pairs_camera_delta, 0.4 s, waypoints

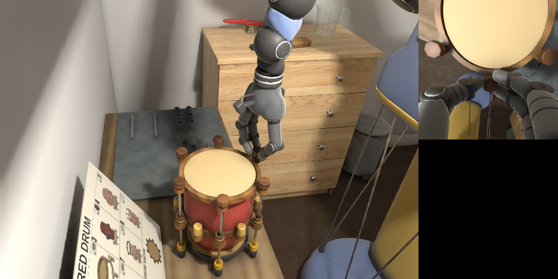R 119 23 842, -3 81 59, -52 -51 68, 16, tips 0 -19 175, 15 16 176, -15 22 178. Base. Camera 782, 3 -81 -58

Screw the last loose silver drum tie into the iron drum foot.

position x=-2 y=+0 z=+0 rotation rx=-1.2 ry=+38.3 rz=+27.2 grip=-15 thumb thumb_x=+0 thumb_y=+9 thumb_z=-3 index index_x=+0 index_y=-3 index_z=-1 middle middle_x=+0 middle_y=-10 middle_z=-4 | base forward=+0 left=+0 turn_left=+0.0
